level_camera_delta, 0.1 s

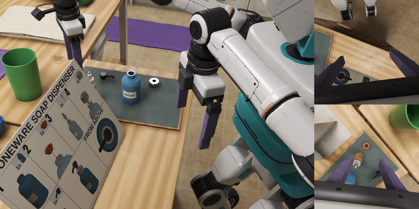R -231 636 855, 1 100 0, -46 0 89, 71. L 115 557 532, 0 100 0, 31 0 -95, 128. Base. Camera 810, 4 69 73, 100 -6 0

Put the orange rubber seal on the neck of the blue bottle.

R491549492500493501475 L500500500500500500500 B500500500
